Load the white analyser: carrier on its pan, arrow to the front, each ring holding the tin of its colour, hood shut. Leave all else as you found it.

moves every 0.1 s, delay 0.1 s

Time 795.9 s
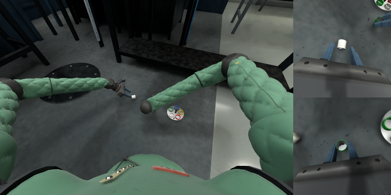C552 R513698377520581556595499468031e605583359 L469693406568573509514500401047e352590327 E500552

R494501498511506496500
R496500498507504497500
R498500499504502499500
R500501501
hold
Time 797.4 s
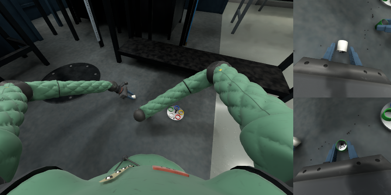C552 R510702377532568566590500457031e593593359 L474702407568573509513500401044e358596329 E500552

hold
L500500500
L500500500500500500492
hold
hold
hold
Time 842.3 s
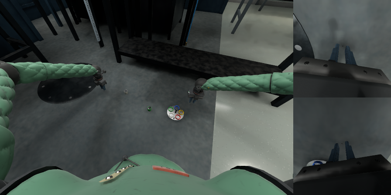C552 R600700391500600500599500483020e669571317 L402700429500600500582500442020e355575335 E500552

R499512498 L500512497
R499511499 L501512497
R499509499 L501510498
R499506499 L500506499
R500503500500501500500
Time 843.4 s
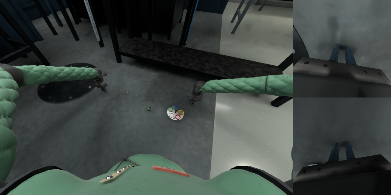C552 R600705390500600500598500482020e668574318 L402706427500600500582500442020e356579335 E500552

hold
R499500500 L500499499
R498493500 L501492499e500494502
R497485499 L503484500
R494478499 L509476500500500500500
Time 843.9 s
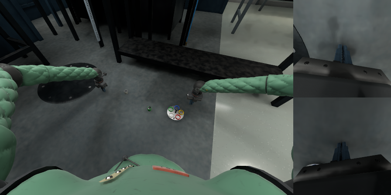C552 R599704390500600500598500482004e668573317 L402705427500600500582500442004e356577335 E500552

R488475498 L516475497
R475482496e495493508 L530483496
R464493494e487499516 L543494495e515497514
R455499492e482505521 L551501494e522500518
R452500492e479507522 L553500494e523502518
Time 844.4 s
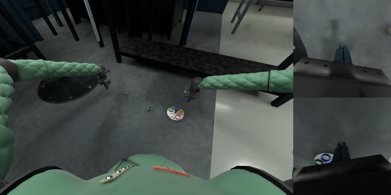C552 R589695388500600500598500482004e667569320 L415695426500600500582500442004e357572337 E500552

R450500492e476508524 L555499493e524504517
R451500492e475508523 L552500494e525505517
R451500492 L551500494e526504517
R450501491 L548501494
R449501491 L534504496
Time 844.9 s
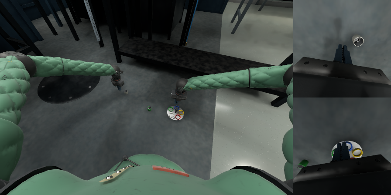C552 R562694384500600500598500482004e654573332 L444695422500600500582500443004e370572346 E500552

R449500492 L520507497
R451500492e467507523 L509506499
R450500492e464508523 L503503500
R451500492
R452501492
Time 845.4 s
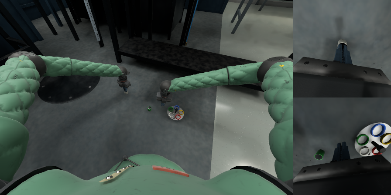C552 R534694379500600500598500482004e637578345 L455697421500600500582500443004e376575350 E500552

R453501492
R458501493
R470504495
R483507497
R492506498
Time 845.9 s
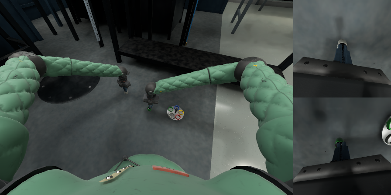C552 R511695376500600500598500482004e620583353 L455697421500600500582500442004e376575350 E500552

R498503500
hold
hold
hold
hold
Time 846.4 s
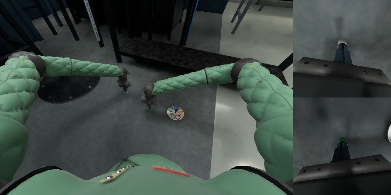C552 R509697375500600500598500482004e618585353 L455697421500600500582500442004e376575350 E500552

R500501500500500500512 L500500500500500500512
hold
hold
hold
R500497499 L497498497
R501492499 L493494493500501500500
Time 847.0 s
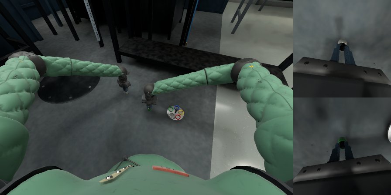C552 R509697375500600500598500482016e618585353 L455697421500600500582500442016e376575350 E500552

R501488500501499500532 L484493485500502500504
R501486499 L473496475e472490484
R501490499 L466498468500501500500
L463499464500502500500
L462501463
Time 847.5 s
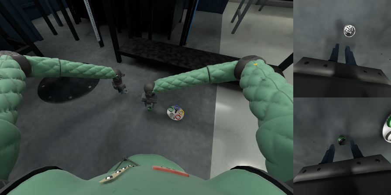C552 R509691375500600500599500483048e620582353 L444694411500600501580500441020e364570342 E500552

L461501463499501500500e466493472
L462500464499502500500
L462500464
L461501463500501500500
L461501463500501501500e469493465
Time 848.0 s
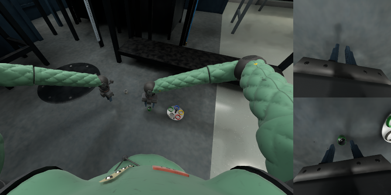C552 R509691375500600500599500483048e620582353 L423695391500600500579500438020e344567326 E500552

L462501464500502501500e472494465
L462500464e472494462
L462504463499501500500e474495462
L464507465e476505459
L471509472500501500500e481511463
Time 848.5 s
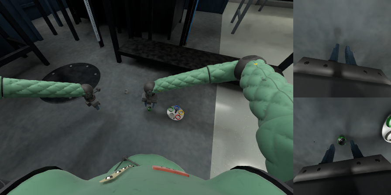C552 R509691375500600500599500483048e620582353 L401695370500600500577500436020e327563304 E500552

L480509481
L489507491
L496504496
hold
hold
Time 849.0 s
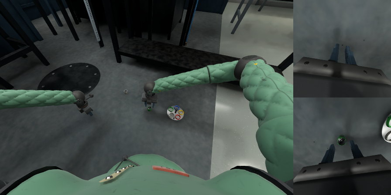C552 R509691375500600500599500483048e620582353 L392699361500600500576500436020e321566293 E500552

L500500501
hold
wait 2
L500505500
L500510500
L500512499
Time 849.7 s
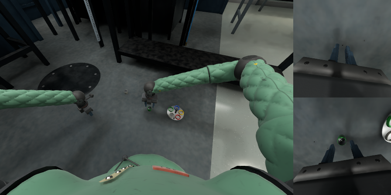C552 R509691375500600500599500483048e620582353 L392700361500600500576500436020e322567293 E500552

L500512499
L500510500
L500505500
L500502500
hold
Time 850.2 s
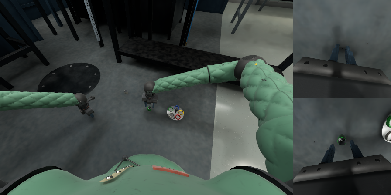C552 R509691375500600500599500483048e620582353 L392706361500600500576500436020e323569295 E500552

L500501500500500500486
hold
hold
L500501500500500500506
L500500500
hold
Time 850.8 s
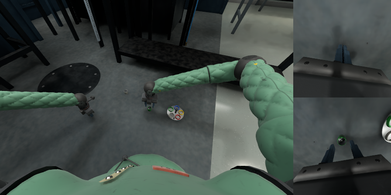C552 R509691375500600500599500483048e620582353 L392706361500600500576500436002e323569295 E500552

hold
hold
hold
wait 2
L500500500500500500503
L500500500500500500503
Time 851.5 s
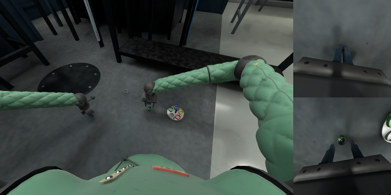C552 R509691375500600500599500483048e620582353 L392705361500600500576500436007e323569295 E500552

L500498500500500500497
L501492501
L502484502
L506478505
L512476510
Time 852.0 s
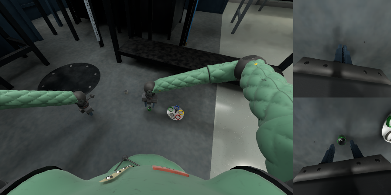C552 R509691375500600500599500483048e620582353 L392700362500600500576500436004e322568294 E500552

L522483520
L531493530e519501535
L536499535e525505542
L538500536e528508542
L539501536e530509541
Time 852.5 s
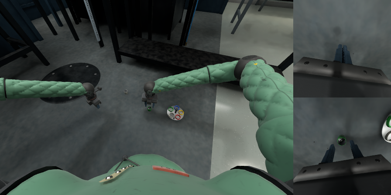C552 R509691375500600500599500483048e620582353 L407695376500600499576500436004e329567306 E500552

L539500537e531508539
L539499537e533508538
L539499537e534508536
L538499536e535506535
L538500535
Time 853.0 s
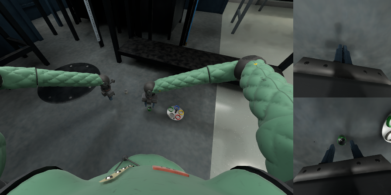C552 R509691375500600500599500483048e620582353 L429695396500600499576499436004e346572327 E500552

L539500537
L537500536
L537500535501500500500e539507527
L533500531
L524502522
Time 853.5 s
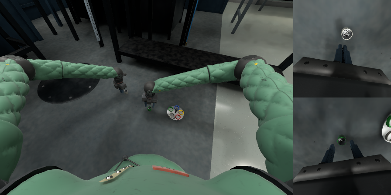C552 R509691375500600500599500483048e620582353 L450695416500600499576499436004e367576343 E500552

L514507513
L505506506
L502503502
hold
hold
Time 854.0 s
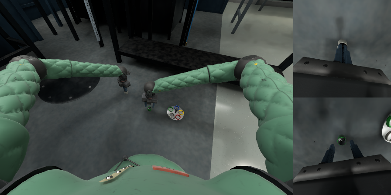C552 R509691375500600500599500483048e620582353 L455697421500600500576500435004e375578348 E500552

hold
hold
R500501500
R500505500
R500510500
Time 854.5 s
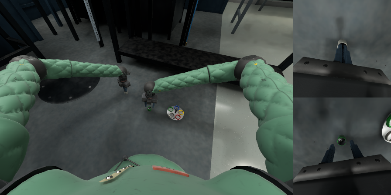C552 R509692375500600500599500483048e620582353 L455697421500600500576500435004e375578348 E500552

R500518500
R500523501
R500521500
R500513500
R500506500
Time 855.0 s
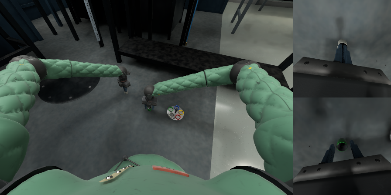C552 R509701375500600500599500483048e618587353 L455697421500600500576500436004e375578348 E500552

hold
hold
R500500500500500500478
hold
hold
hold
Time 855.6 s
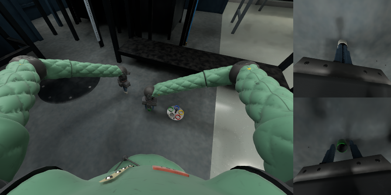C552 R509702375500600500599500483034e618588352 L455697421500600500576500436004e375578348 E500552

hold
hold
R500500500
R500493500
R503484500
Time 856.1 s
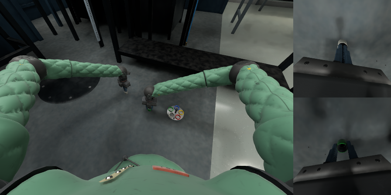C552 R509701375500600500599500483030e618588352 L455697421500600500576500436004e375578348 E500552

R513477500
R524476499500499500500
R538483499
R548492498499498500500
R552497498e540486479
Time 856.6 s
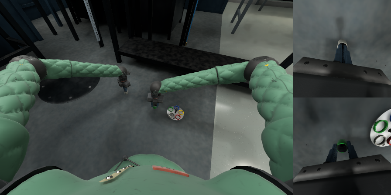C552 R522691375500600500599500484030e629580349 L455697421500600500576500435004e375578348 E500552

R552498499500498500500
R550497499
R547497499500499500500
R536498498
R522499498500499499500
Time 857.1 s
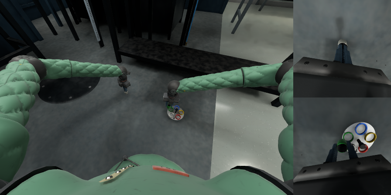C552 R550689374499600500599501487030e650573335 L455697421500600500576500435004e375578348 E500552

R511500500
R504501501
hold
hold
hold
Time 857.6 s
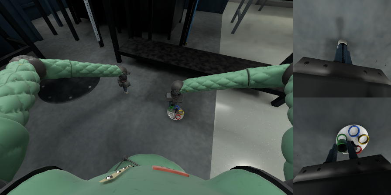C552 R554689374500600500599500488030e654572332 L455697421500600500576500436004e375578348 E500552

hold
hold
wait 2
R499506501
R499512501
R500517500500500501500e494508503
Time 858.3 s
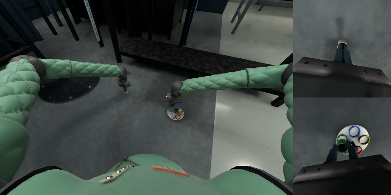C552 R553691374500600500599500488030e654573332 L455697421500600500576500436004e375578348 E500552

R500519500
R500517500
R500512500
R500506500
R500502500500500500511
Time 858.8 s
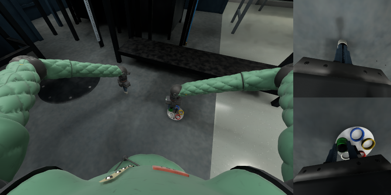C552 R553699374499600500599501488030e652577333 L455697421500600500576500435004e375578348 E500552

hold
hold
hold
R500499500
R500492500
R501483499
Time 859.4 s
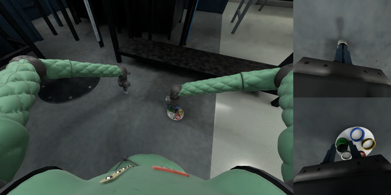C552 R553699374499600500599501488041e652577333 L455697421500600500576500436004e375578348 E500552

R503470498
R507458496
R515454492e521473485
R522455488e525473479
R525457486e526475475
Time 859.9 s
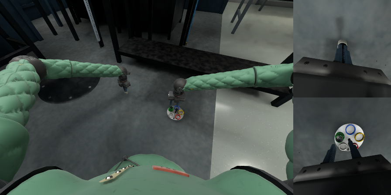C552 R557681372499600500599501488041e659567328 L455697421500600500576500435004e375578348 E500552

R525458486500499500500
R526457486
R526457486
R526457486
R526457486e523482466
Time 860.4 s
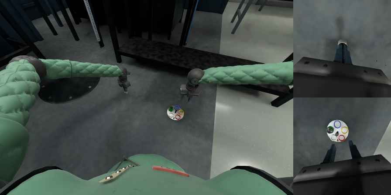C552 R571656365499600501599501489041e675554311 L455697421500600500576500436004e375578348 E500552

R526457486e520482465 Le501502500
R526456486
R525458486
R526457485499499499500
R526458486
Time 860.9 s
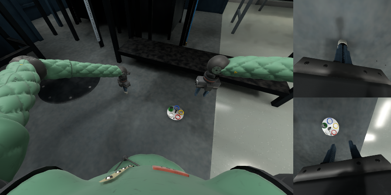C552 R586632357499600501599501489041e687546289 L455697421500600500576500436004e375579348 E500552

R526457486
R526456486
R525458486
R525458486
R526456486
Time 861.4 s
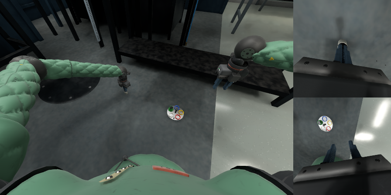C552 R600608349499600500599501490041e695545267 L455697421500600500576500436004e375579348 E500552

R526456486500499500500
R525458487
R526457487
R525458486
R526456486
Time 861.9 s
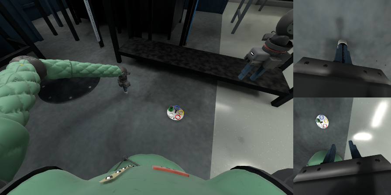C552 R614584342499600500600501491041e698546249 L455697421500600500576500436004e375579348 E500552

R526456486
R525458487
R523460487
R517469489
R511480493
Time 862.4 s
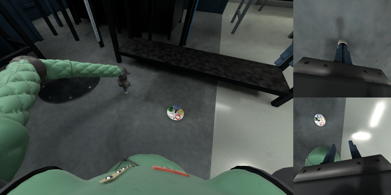C552 R629558333499600500600501491041e699548238 L455697421500600500576500436004e375579348 E500552

R505491497
R501498500
hold
hold
hold
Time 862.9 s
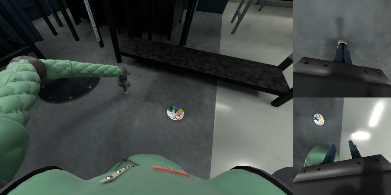C552 R631555332499600500600501491041e699548238 L455697421500600500576500436004e375579348 E500552

L500500500500500500512
hold
hold
hold
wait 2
L498499496
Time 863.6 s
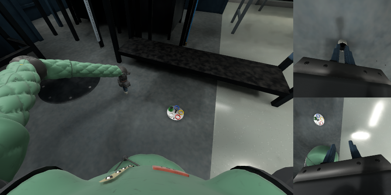C552 R631555332499600500600501491041e699548238 L455697421500600500576500436016e375579348 E500552

L493495490500501500500
L485494481500502500505
L478497468
L472500459500501500500e465492477
L470501456500502500500e464492474
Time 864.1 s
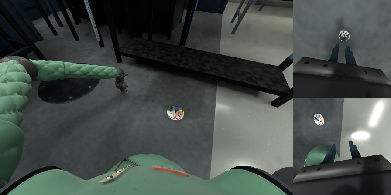C552 R631555332499600500600501491041e699548238 L447695410500600500575500434021e362575340 E500552

L470500456500502499500e464492472
L468501455500502499500
L469501456500502500500
L469502455
L469502455499501500500e469494466
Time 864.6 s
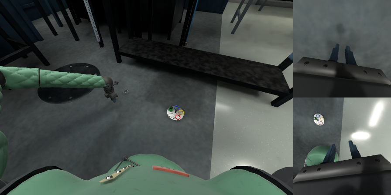C552 R631555333499600500600501491041e699548238 L432695388500600501573500431021e346572327 E500552

R500501499 L469501455499502500500e470492465
L470503456500502500500e473495465
R499500499500499500500 L470508458e475497465
R499500500 L474511464
L483510475
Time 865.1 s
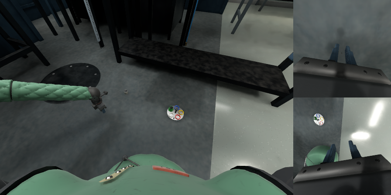C552 R631555332499600500600501491041e699548238 L415696364500600501571500430021e330569307 E500552

L491508487
L497505495
R500500499
L500501500500501500500
hold
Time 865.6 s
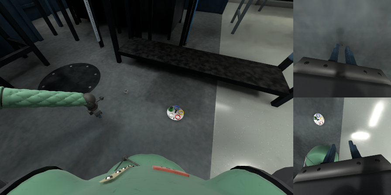C552 R631555333499600500600501491041e699548238 L410700357500600500571500430021e326570301 E500552

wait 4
L500501501
hold
hold
hold
L500506500
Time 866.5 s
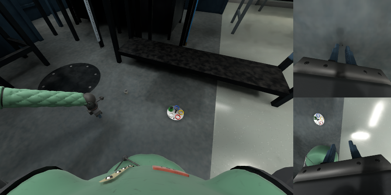C552 R631555333499600500600501491041e699548238 L410700357500600500570500429021e326570302 E500552

L500512499
L500513499
L500511500
L501507500
hold
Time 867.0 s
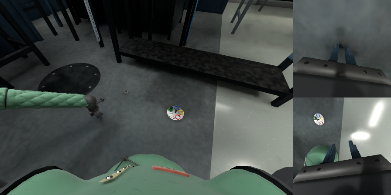C552 R631555333499600500600501491041e699548238 L410705357500600500571500429021e327572303 E500552

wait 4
L500501500
hold
L500502500
hold
L499502501
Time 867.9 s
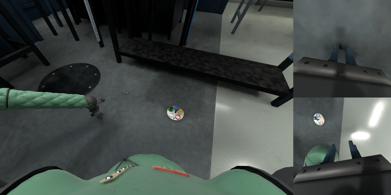C552 R631555333499600500600501491041e699548238 L410706357500600500571500429021e328573303 E500552

hold
L500501500
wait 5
L500500500
hold
hold
L500500500500499500486
hold
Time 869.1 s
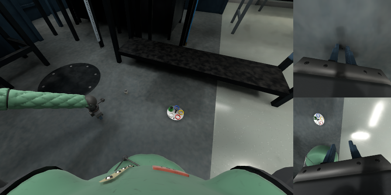C552 R631555333499600500600501491041e699548238 L410705357500600500571500429021e328573303 E500552

hold
hold
L500499500
L501492501
L502484503
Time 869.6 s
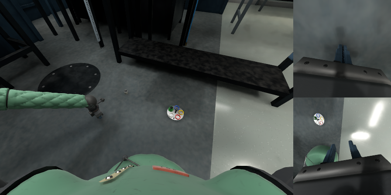C552 R631555333499600500600501491041e699548238 L410705357500600500571500430003e328573303 E500552

L505478508
L509477514
L518485526
L526495536e523501535
L530500543e529503541
